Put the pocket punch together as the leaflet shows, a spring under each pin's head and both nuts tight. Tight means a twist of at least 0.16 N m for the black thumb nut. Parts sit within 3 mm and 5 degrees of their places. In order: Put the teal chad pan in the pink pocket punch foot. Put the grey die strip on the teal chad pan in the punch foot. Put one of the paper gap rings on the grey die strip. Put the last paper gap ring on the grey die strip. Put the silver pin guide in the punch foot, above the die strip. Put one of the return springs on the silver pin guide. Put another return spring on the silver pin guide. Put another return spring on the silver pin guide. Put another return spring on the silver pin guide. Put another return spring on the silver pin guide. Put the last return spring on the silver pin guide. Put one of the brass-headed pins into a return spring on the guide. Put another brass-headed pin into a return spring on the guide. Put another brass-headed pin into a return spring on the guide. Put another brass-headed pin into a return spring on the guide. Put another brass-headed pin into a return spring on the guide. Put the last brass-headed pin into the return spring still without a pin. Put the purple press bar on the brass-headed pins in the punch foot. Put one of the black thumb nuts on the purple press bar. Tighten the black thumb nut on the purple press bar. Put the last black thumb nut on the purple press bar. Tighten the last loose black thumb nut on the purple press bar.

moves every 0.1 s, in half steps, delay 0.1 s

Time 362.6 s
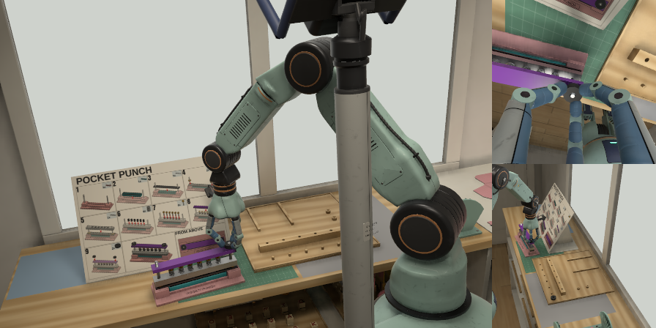C523 R477672522499600500600501506020t500480646i514509645m486511646e532552487

hold
Ri481489488m515477485
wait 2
Rt500514493i488492493m512485491
Rt500503499i497498499m503496499
Rt500499500i501501500m499501500
R497498501t500497500i503502500m497502500
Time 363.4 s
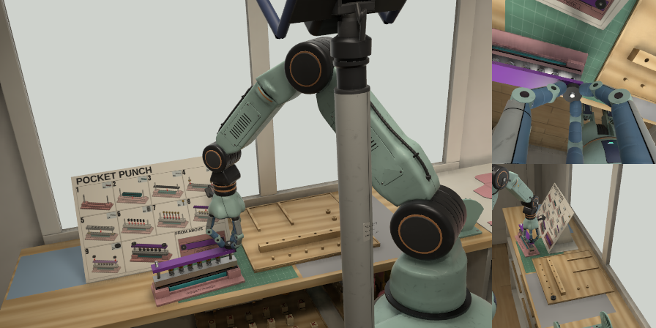C523 R477672522499600500600501507021t500479647i514508646m486511646e532552487

Rt500495500i505503500m495502500
Rt500495500i507503500m493501500
Rt500498500i505502501m494500500
hold
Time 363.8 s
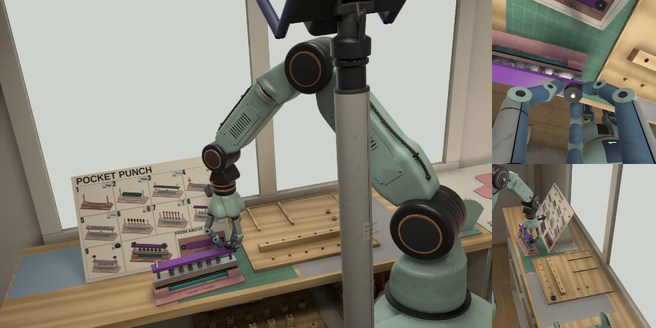C523 R477672522499600500600501507032t500474647i519512646m481514646e532552487

hold
hold
R502492501m500499501
R506474502
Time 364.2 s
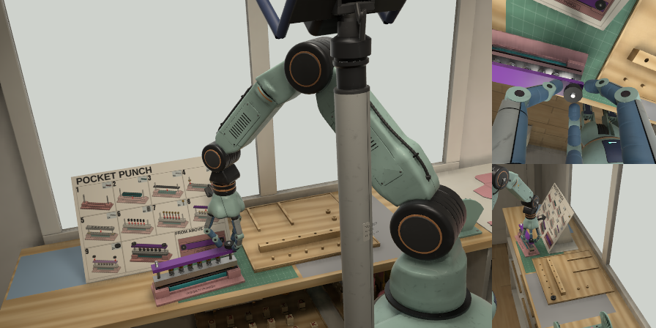C523 R477672522499600500600501507036t500474647i522513647m477514646e532552487

R518464509
R548476524
R576494537500498500500
R590510543500494500500
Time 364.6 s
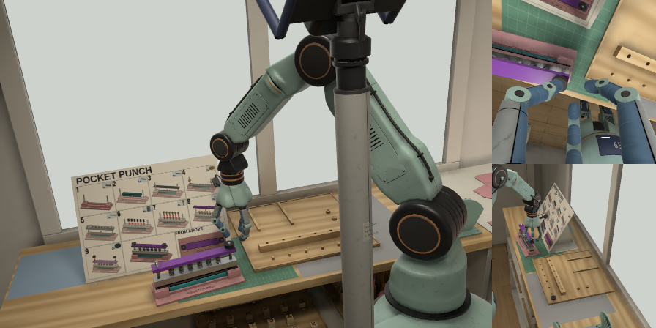C523 R484666526499600500600501507036t500474647i522513647m477513647e538548486

R597522544501488498500
R597526537501486498500
R599526534501484498500
R599526534501484498500
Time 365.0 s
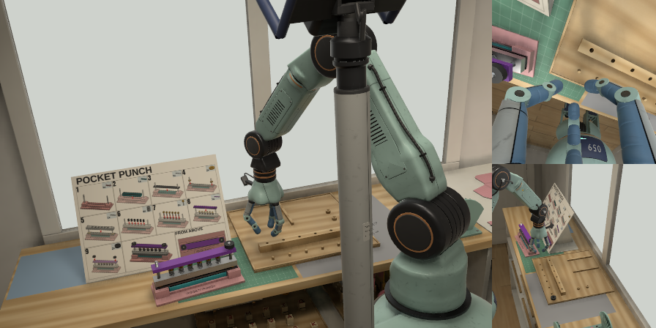C523 R506671534499600500599501516036t500474647i522513647m478513647e546546490

R597526533501486498500
R596524529501486498500
R599522527501484498500
R600520526501484498500
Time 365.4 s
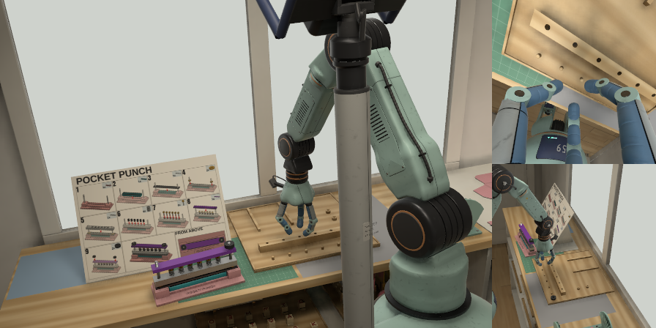C523 R528677541499600500596501527036t500474647i522513647m478513647e554545495

R600522526501484498500
R602522526501484498500
R602522526501486498500
R596522524501488498500
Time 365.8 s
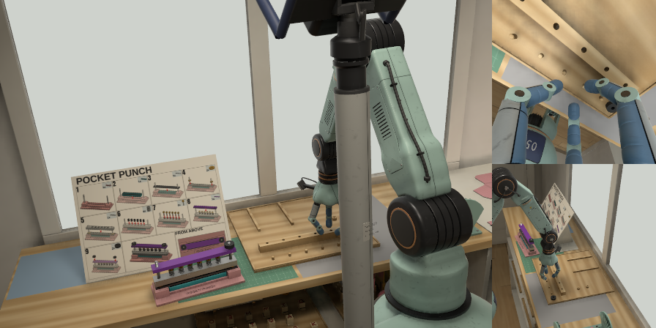C523 R550681546499600500592501539036t500474647i522513647m478513647e563546500

R587522520501492498500
R574518519501496498500
R564514518
R549510511
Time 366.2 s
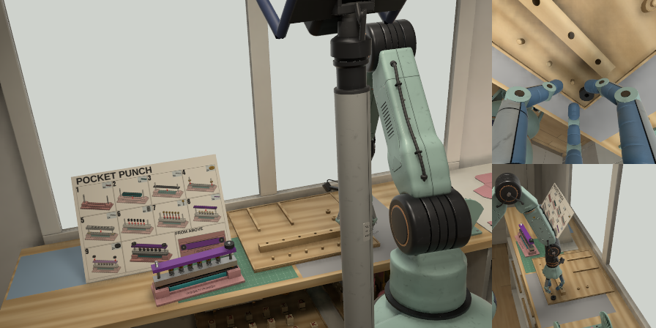C523 R568686551499600500590501543036t500474647i522513647m478513647e572548506

R534508507
R516504504
hold
hold
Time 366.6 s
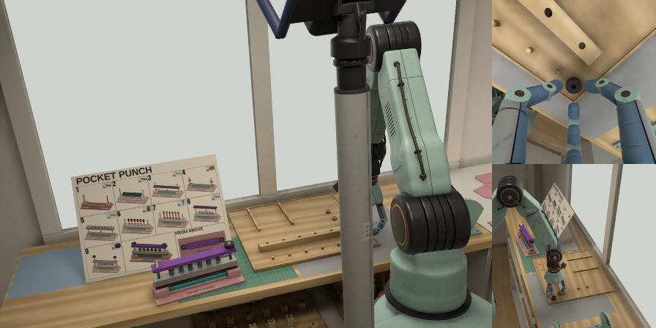C523 R575687552500600500590500543036t500474647i522513647m478513647e575550508

R500500500
R500512500
R501530498501498498500
R501532498
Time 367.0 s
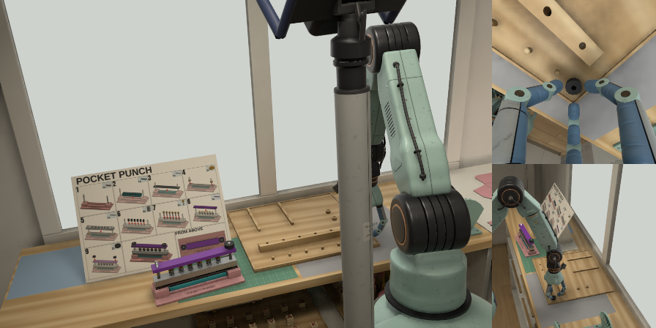C523 R575689552500600500590500544036t500474647i522513647m478513647e575550509

R501524498
R500512500
hold
hold
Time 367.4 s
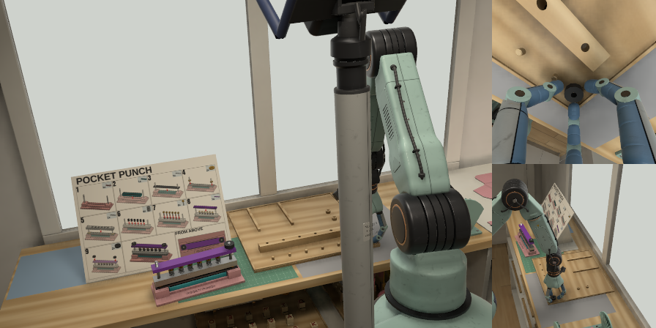C523 R575693552501600500590499544035t500475646i522513647m478513647e575553512

Rt500502500i498499500m503498499
Rt500504500i496498500m505497499
Rt500505500i496498500m505497500
Rt500505500i496498500m504498500
Rt500505500i496498500m504498500
Rt500499500i496497500m501500500
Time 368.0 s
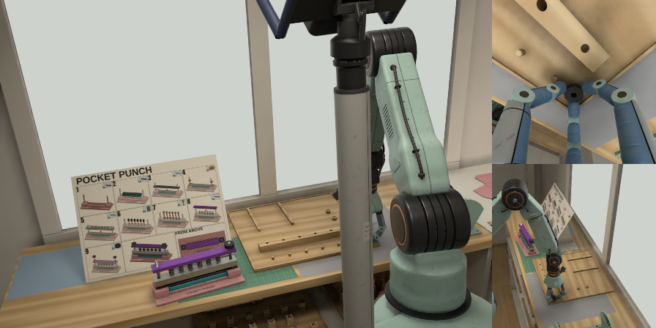C523 R575693552501600500590499544025t500480647i518511647m482510647e575553512

Rt500502499i496498498m504498498
Rt500506497i492495496m508495496
Rt500506498i495497497m506496497
hold
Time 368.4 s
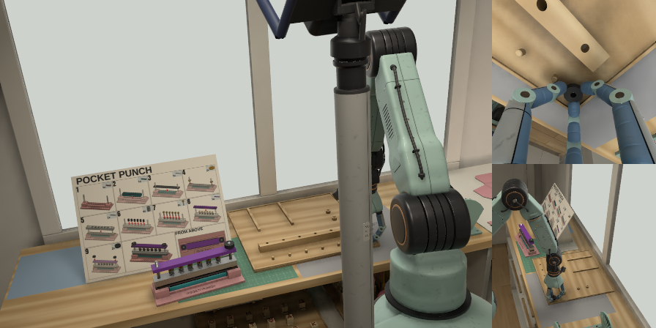C523 R575693552501600500590499544023t500480647i517510647m483510646e575553512

hold
R496480498500490500500
R488458497500476500500t500505498
R466456493500456500500i495497497
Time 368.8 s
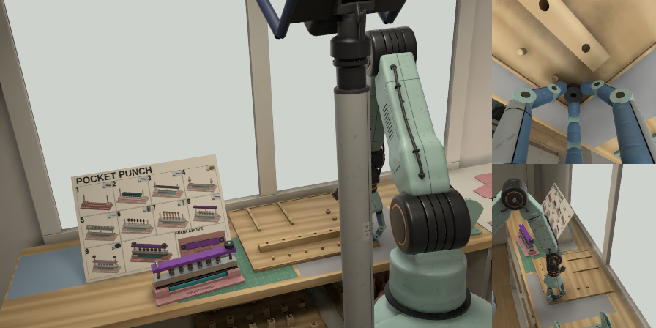C523 R574692552501600500588499547023t500480647i517510646m484510646e575552511

R443464492500440500500m506496497
R434472492498434499500t500506497i494496497m506495497
R431478494497432501500m506495497
R429484493499432502500t500507497
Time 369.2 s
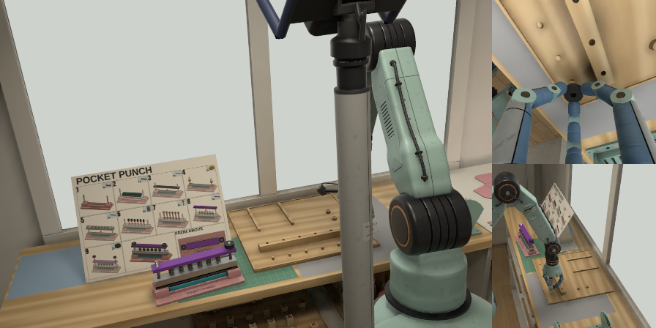C523 R564683550501600501562499578022t500480647i516510646m484510646e570547504

R427486494499432502500
R427486494500432500500m506494497
R425486493500432500500
R426486491497432501500
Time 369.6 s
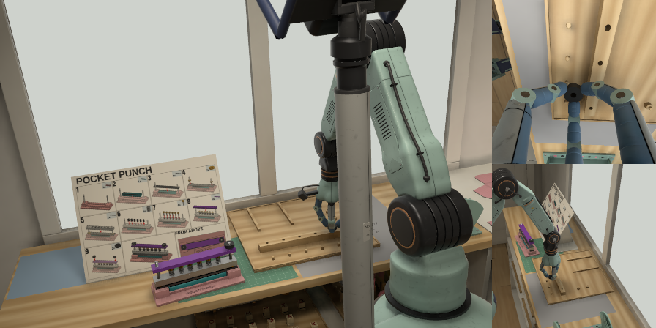C523 R548680549501600501514499599022t500480646i516510646m484509646e563546501

R428486490497432501500
R427486489499432502500
R428486490499432502500
R429486488499432502500i495494498
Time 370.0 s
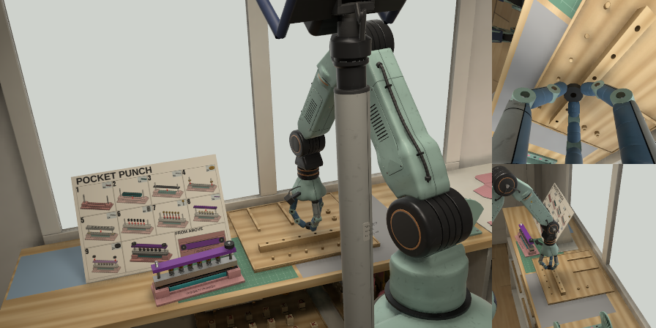C523 R532677547501600500463500593022t500480646i516510646m484509646e556547498

R429486488500432500500
R430486491500432500500
R431486489497432501500
R430486487497432501500
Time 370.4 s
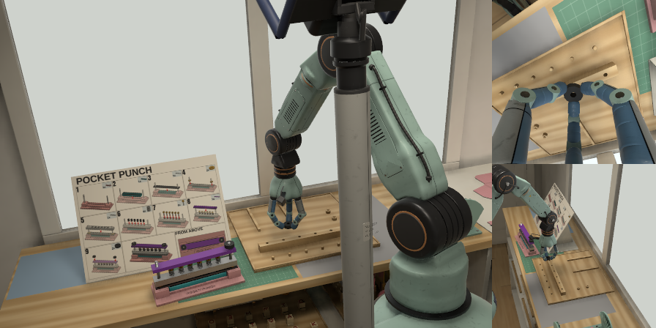C523 R516674545501600500421501561022t500480646i516509646m484509646e550548496

R431486485499432502500
R430484480499432502500
R432484476500432500500
R432486476500432500500
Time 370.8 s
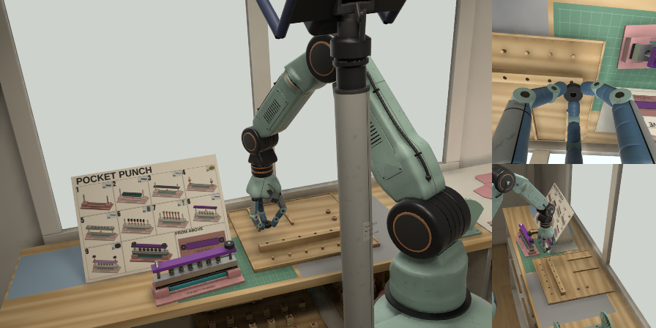C523 R501670542501600499401501514022t500480646i516509646m484509646e544549494

R433486475499434502500
R433484473499432502500
R437484470499432502500
R438484466500430500500
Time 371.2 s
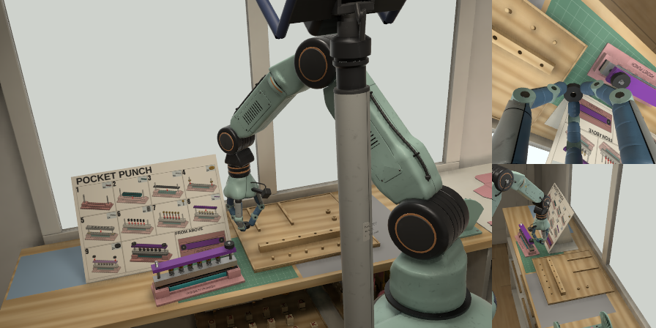C523 R485667536501600500407501463022t500480646i516509646m484509646e538551492

R438486466500432500500
R437486464497432501500
R437486464497434501500
R437486464499434502500
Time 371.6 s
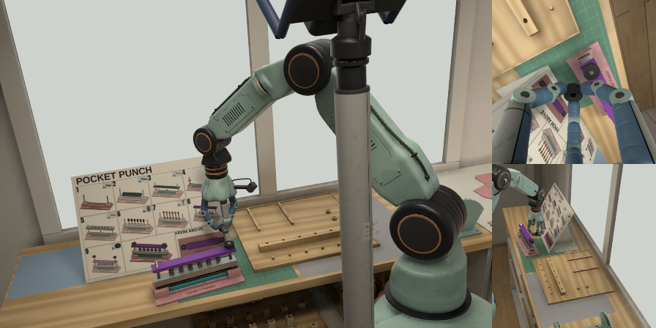C523 R471663529501600499439500421022t500480646i516509646m484509646e531553488

R436486461499430502500i495495497m505494497
R438486462500432500500
R436484461499432502500
R437484459499432502500
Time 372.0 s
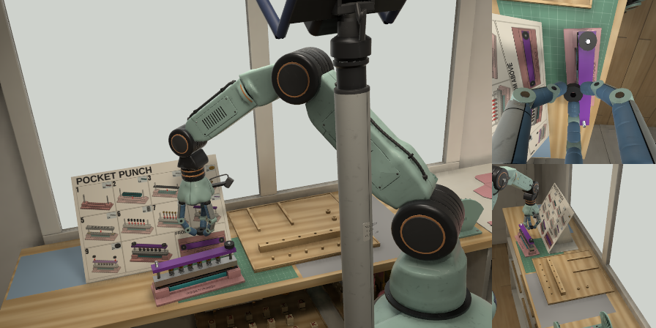C523 R457660520501600500487500401022t500480646i516509646m484509646e525557485

R438484462499432502500
R437486464500432500500
R436488465500432500500
R439494464499434502500
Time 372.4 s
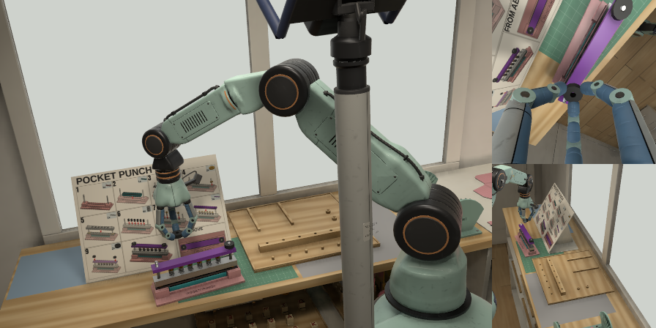C523 R443657512501600500538499407022t500480646i516509646m484509646e517562481

R446504467499440502500
R462516476499450502500
R476524486499462502500
R489516495499480502500
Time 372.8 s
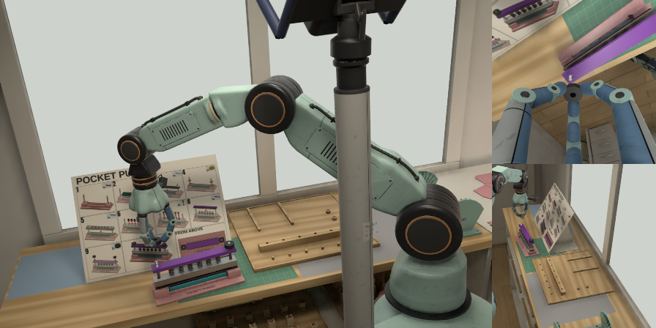C523 R432658505501600500575499434022t500480646i516509646m484509646e510569479

hold
hold
R501502498i493496496m508496496
R503514499
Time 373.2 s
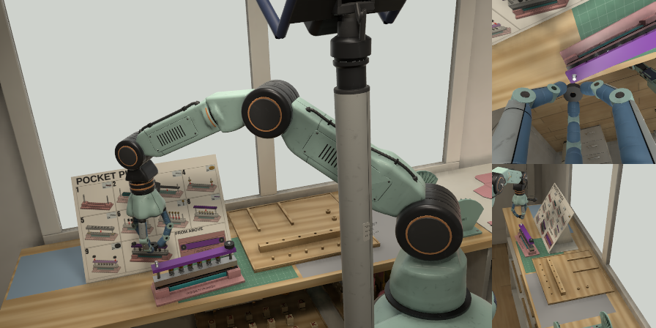C523 R431660505500600500580500441022t500480646i516509646m484509646e509570479

R504526500
R502528501
R500522500
R500518500
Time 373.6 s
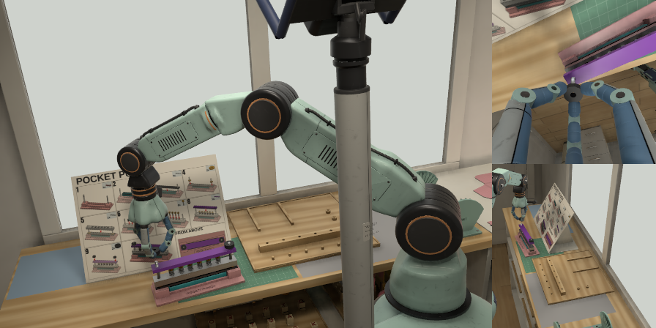C523 R431664504500600500580499440022t500480646i516509646m485509646e508571479

R500514500
hold
hold
hold
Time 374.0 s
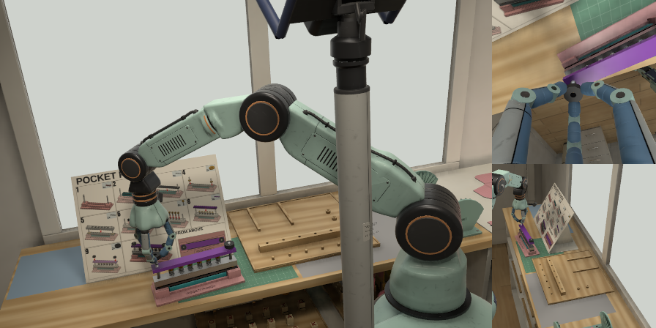C523 R431667504500600500580499440022t500480646i516509646m485509646e508572479

R502500501
R504502502502500501500
R501504503
R500506500
R500508500
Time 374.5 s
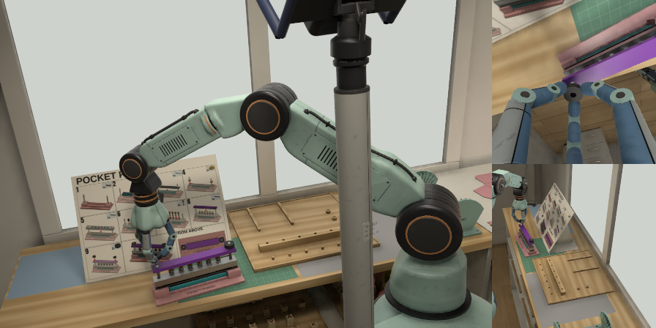C523 R431667505500600500580500440022t500480646i516509646m485509646e508572479

R500508500
R500506500
R500506500
R500506500
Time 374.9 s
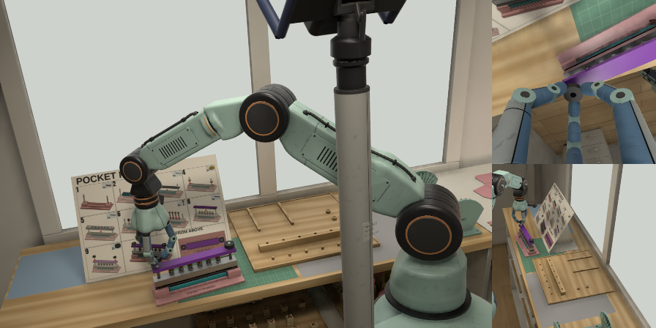C523 R431669505500600500580500440022t500480646i516509646m485509646e507572479

hold
hold
hold
R500500500
R500494500
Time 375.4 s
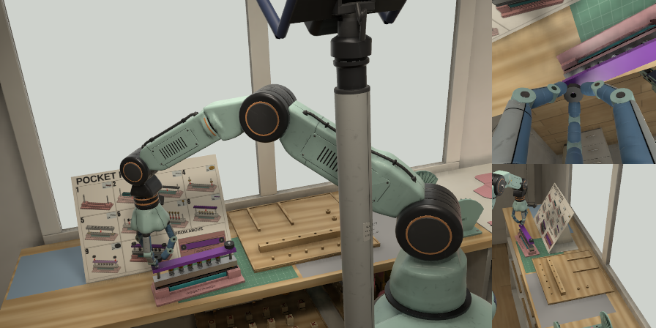C523 R431669505500600500580500440021t500480646i516509646m485510646e507573479

hold
R499498497499500502500
R499502497
R500504500
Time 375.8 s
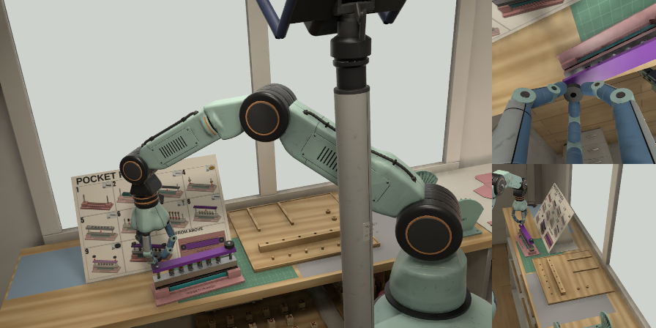C523 R431669505499600500580501440022t500480646i516509646m485510646e508572479

R500508500
R500508500
hold
hold
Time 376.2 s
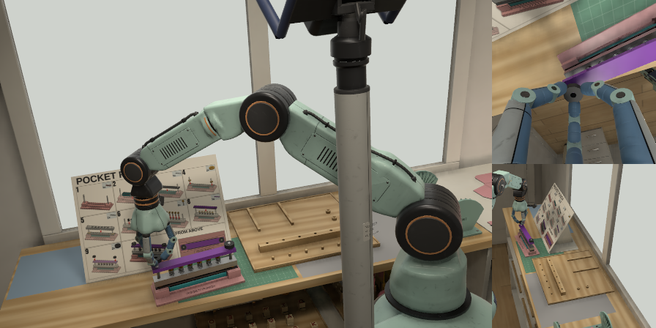C523 R431670505499600500580501440022t500480646i516509645m485509646e507572479

hold
hold
R500506500
R500510500
hold
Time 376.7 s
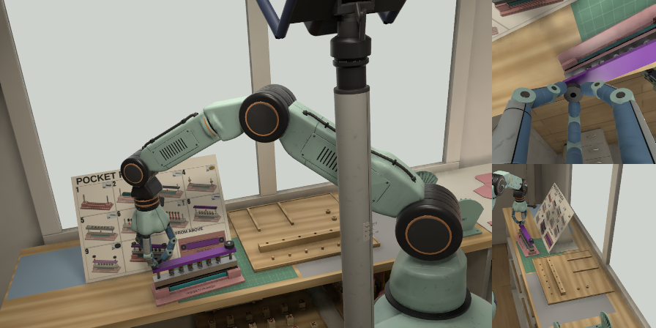C523 R431671505499600500580501440022t500480646i516509645m485509646e507573480

hold
hold
R502500501498524499500t500508497i491495496m509494496
R502500501498566499500t500509497
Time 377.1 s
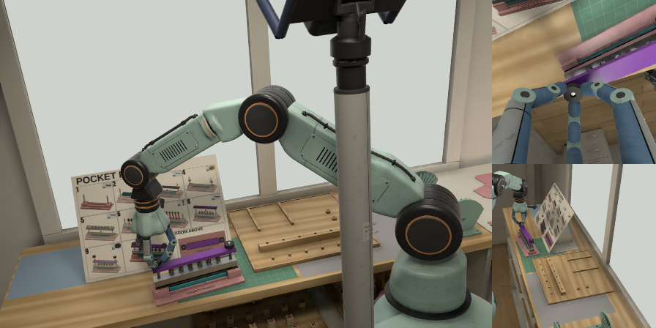C523 R431671505499600500580501440022t500480646i516509645m485509646e507573480

R502500501500596500500t500509496
R503500499500604500500m510494495
R503500499498606499500
R502500501498606499500
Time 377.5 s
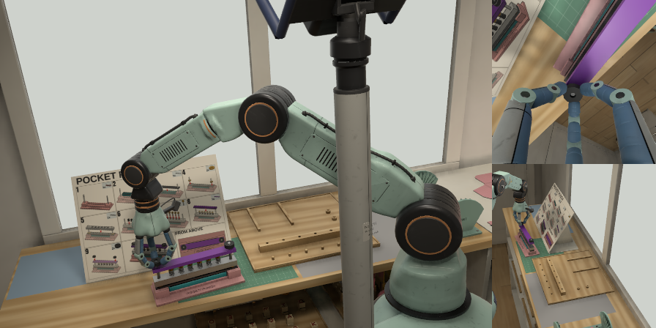C523 R431671505499600500529500404021t500480646i515509645m484509646e507573480

R502500501498606499500
R503500499498606499500
R503500499498606499500
R503500499498606499500
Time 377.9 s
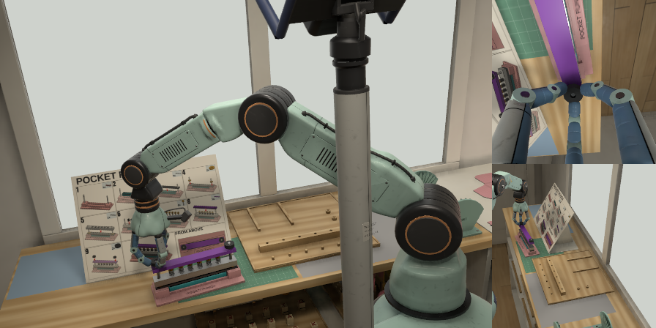C523 R431671505499600500451499413021t500481646i515510645m484510646e507573480

R502500501498604499500
R503500499498606499500
R503500499498608499500t500507497i492493496m511492494
R501500498500606500500
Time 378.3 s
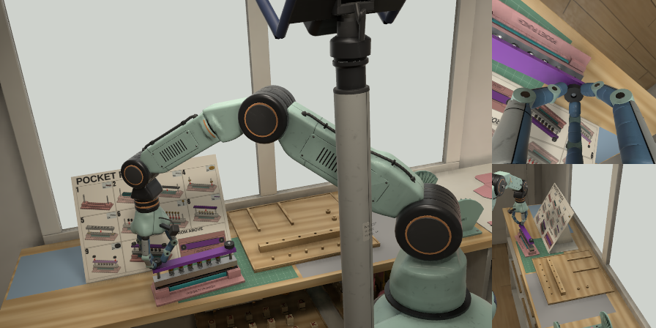C523 R431671505499600500403499475021t500481646i515510646m484511646e507573480

R501500498500606500500
R503500499498604499500
R501500498498604499500
R501500498498606499500
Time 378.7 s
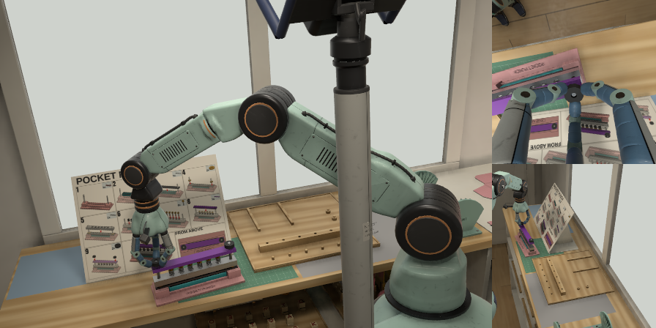C523 R431671505499600500415499553021t500481646i516510646m485511646e507573480

R501500498499608502500
R501500498500604500500
R501500498498604499500i490494495m509491495
R501500498497608501500
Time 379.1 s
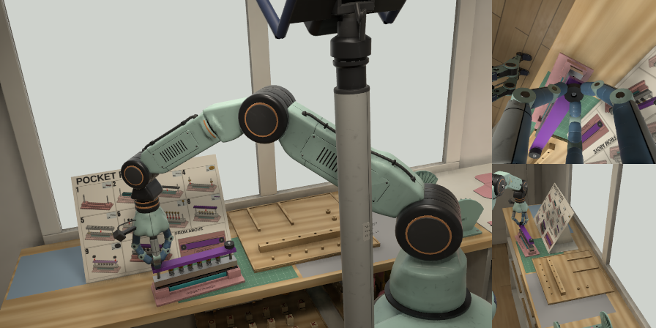C523 R431671505499600501479499598021t500481646i516510646m485511646e507573480

R501500498500606500500
R499500497500606500500
R499500497498606499500
R499500497497606501500
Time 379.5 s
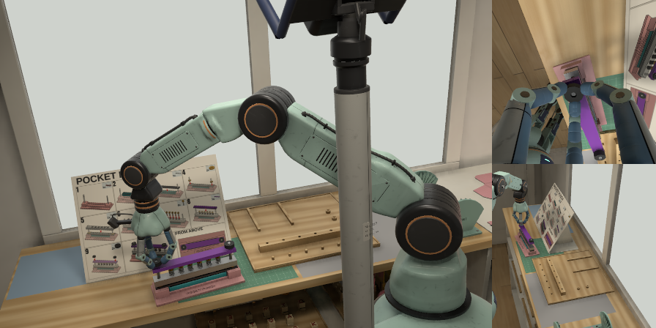C523 R431672505499600501557500582021t500481646i516510646m485510646e507573480

R500502500500606500500
R500500500500608500500
R498500499500582500500
R498500499500540500500
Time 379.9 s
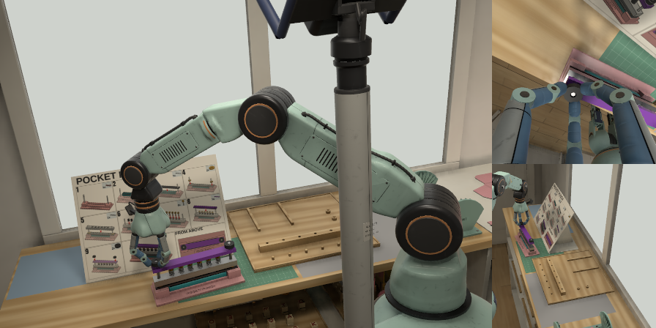C523 R431672505499600500599501516021t500480646i516509646m485510646e507573480

hold
hold
Rt500506498i492496496m507494496
R497500501500498500500t500502499i497499499m502498499
R497498501500488500500t500499500i501500500m499500500
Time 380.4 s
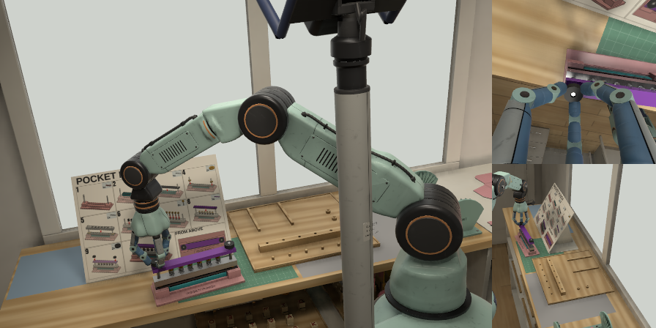C523 R431672505499600500600501499021t500480646i516509646m485510646e507574480

R498498499500452500500t500497500i502501500m498501500
R498500499500414500500i502500500
R500500500500396500500t500499500
R500500500500392500500
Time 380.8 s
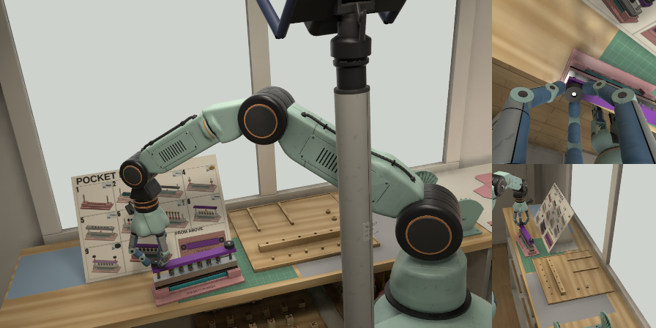C523 R431671505499600500594500533027t500478646i518511646m483511646e507574480

R500500500500392500500
R500500500501394498500
R500500500501394498500
R500500500500392500500m499500500
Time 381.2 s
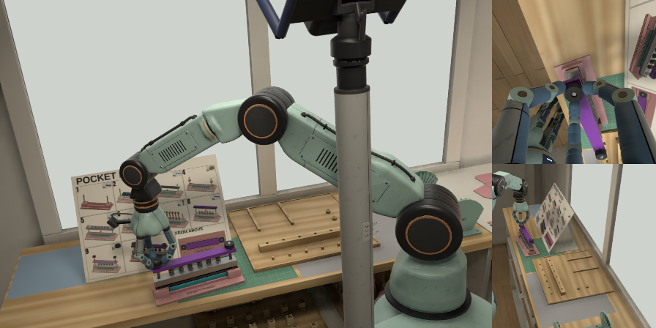C523 R431671505500600500541500591027t500478646i519511646m482511646e506574480

R500500500500394500500
R499500502500392500500
R500500500500392500500
R500500500500392500500i501500500m499500500
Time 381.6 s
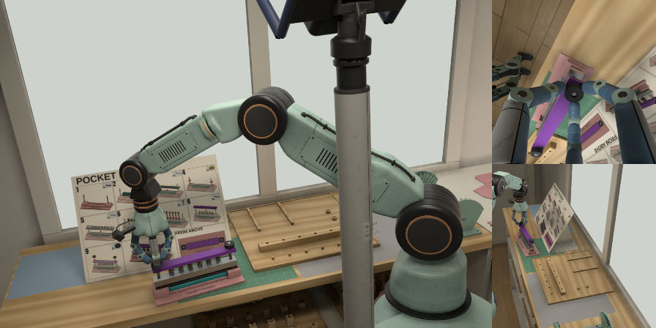C523 R431671505500600500461499592028t500478646i519511646m481511646e507574480

R500500500500394500500t500499500i501501500
R500500500501396498500
R500500500501392498500
R500500500500394500500i501500500m499500500
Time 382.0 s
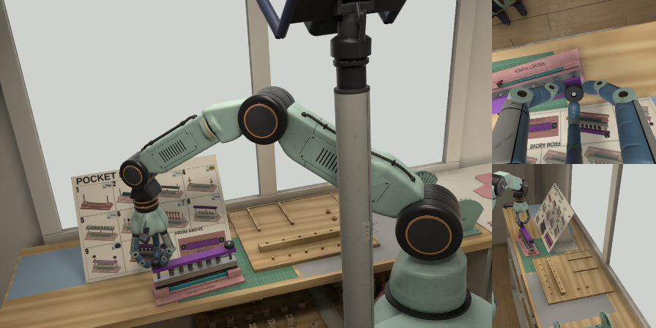C523 R431671505500600500406500534029t500477646i519511646m481511646e507574480

R500500500500394500500
R500500500500394500500
R500500500500392500500
R500500500502392501500
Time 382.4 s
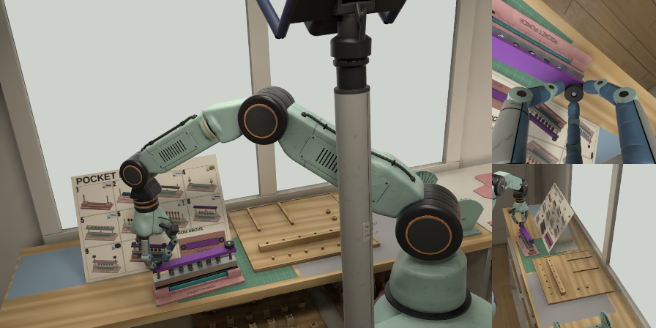C523 R431671505500600500410500456030t500477646i520511646m480511646e507574480

R500500500502392501500
R500500500501396498500
R500500500501392498500
R500500500500392500500
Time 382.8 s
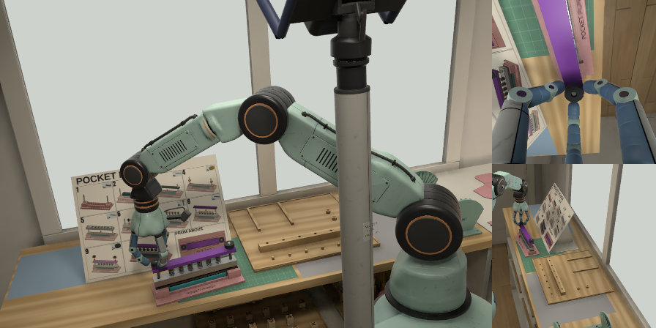C523 R431671505499600500471500404030t500477646i520511646m480511646e507574480

R500500500500394500500
R500500500502394501500
R500500500502394501500
R500500500500400500500
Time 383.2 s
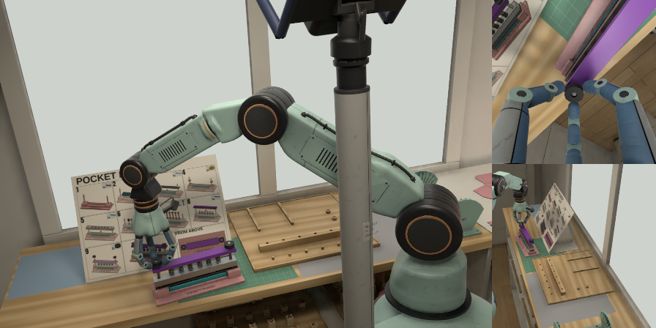C523 R431671505499600500550501413030t500477646i520511646m480511646e507574480

R500500500500438500500
R500500500500478500500
hold
hold
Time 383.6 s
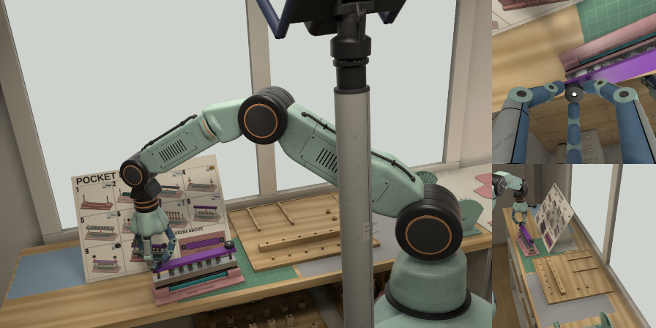C523 R431671505499600500585501447030t500477646i520511646m480511646e507574480

Rt500504500i496498500m504498500
R500500500500504500500
R500500500500506500500t500504500
R500500500500506500500t500499500i500501500m504498500
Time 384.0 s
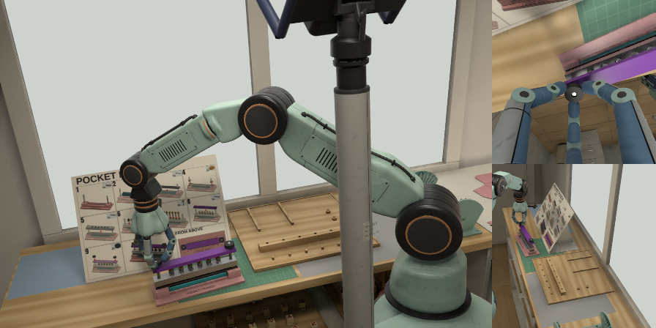C523 R431671505499600500584501445025t500480646i518510647m482510646e507574480

R500500500500512500500t500502499i497498499m503499499
R500502500500548500500t500505498i492496497m506496497
R500502500500586500500t500506498i491495496m507496496
R500500500500604500500m507495496
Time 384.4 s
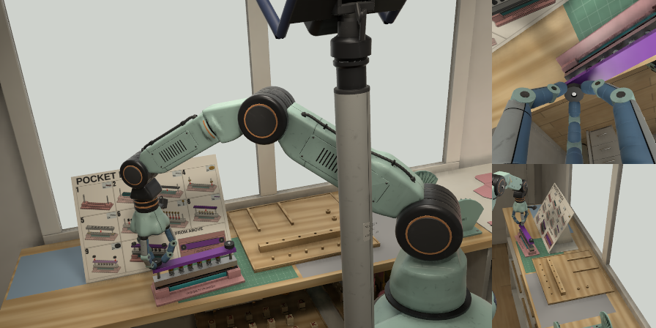C523 R431671505499600500566501425023t500481646i518509646m484510646e507574480

R500500500498606499500t500506498i490496496m508494496
R500500500498606499500t500507497i489496495m509493495
R500500500500606500500
R500500500500608500500
